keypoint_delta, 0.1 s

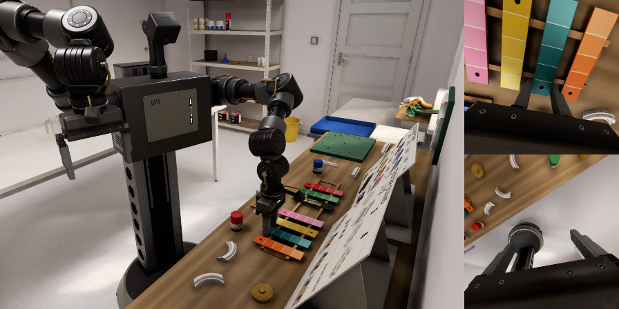R -285 288 610, 0 100 0, -77 0 -63, 110. L 116 602 806, 0 100 0, -55 0 -84, 35. Base. Camera 622, 0 40 92, 100 0 0

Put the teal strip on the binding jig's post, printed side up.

R500500500 L501483500507500512493500490 B500500500
